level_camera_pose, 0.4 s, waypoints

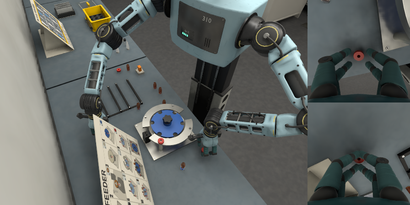R -271 876 568, 0 100 -1, 17 1 98, 0, tips 19 -2 130, 19 6 131, -19 3 130, -19 -5 130. L 217 875 475, 0 100 0, -16 0 99, 33, tips 19 25 131, 19 -25 131, -19 -24 131, -19 25 131. Base. Camera 1753, -1 76 65, 100 2 0
R432719392500600499517501598000t500500500i500500500m500500500r500500500 L554719369500600500484500599033t500500500i500500500m500500500r500500500 B500500500

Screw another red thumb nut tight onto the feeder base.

R432719392501600499517501598000t500506497i500489494m500489495r500511494 L554722369500600500484500599034
